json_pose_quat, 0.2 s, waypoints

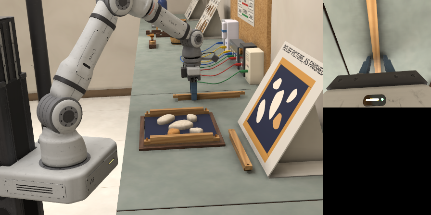R 377 473 15, 0 0 -100, 33 -95 0, 36. Camera 816 -1291 533, -29 91 -30, 95 29 -5
{"arm": {"position": [0.377, 0.473, 0.015], "rotation": [0.000, 0.986, 0.165, 0.002], "gripper": 0.036}}

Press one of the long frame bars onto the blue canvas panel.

{"arm": {"position": [0.377, 0.473, 0.014], "rotation": [0.000, 0.987, 0.163, 0.002], "gripper": 0.028}}
